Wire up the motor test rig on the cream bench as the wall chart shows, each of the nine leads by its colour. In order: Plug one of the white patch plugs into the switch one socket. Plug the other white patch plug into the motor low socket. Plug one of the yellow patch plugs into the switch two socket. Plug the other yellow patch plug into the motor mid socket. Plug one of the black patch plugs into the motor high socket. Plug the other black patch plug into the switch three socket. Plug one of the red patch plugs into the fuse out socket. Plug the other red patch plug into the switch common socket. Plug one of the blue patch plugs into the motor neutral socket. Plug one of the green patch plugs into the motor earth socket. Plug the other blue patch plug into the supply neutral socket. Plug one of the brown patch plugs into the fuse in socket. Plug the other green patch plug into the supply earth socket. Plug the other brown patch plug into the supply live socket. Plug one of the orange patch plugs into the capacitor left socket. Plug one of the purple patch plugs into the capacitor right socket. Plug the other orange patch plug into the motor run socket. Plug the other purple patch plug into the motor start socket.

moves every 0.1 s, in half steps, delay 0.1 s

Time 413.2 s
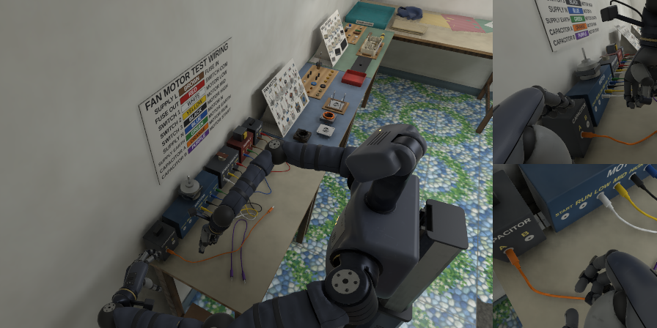C545 R462769408466579449486550586011t518528607i517566608m506544574r490541566l479539560e532700470 L431753379536580548514547413096t515512623i521394624m504394625r487393622l472396602e488713318

R526500492513470505500
R526500495513470505500
R526502495513470505500
R527504494513468505500
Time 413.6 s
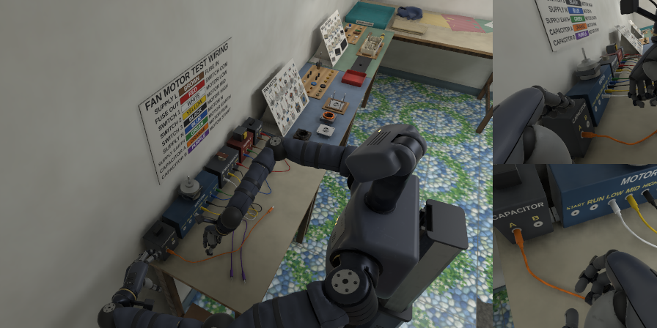C545 R468769407475583450465540585011t518528607i517566608m506544574r490541566l479539560e533698472 L431753379536580548514547413096t515512623i521394624m504394625r487393622l472396602e488713318

R526504492511468506500
R524506493511470506500
R526508495510470507500
R526508492510468507500
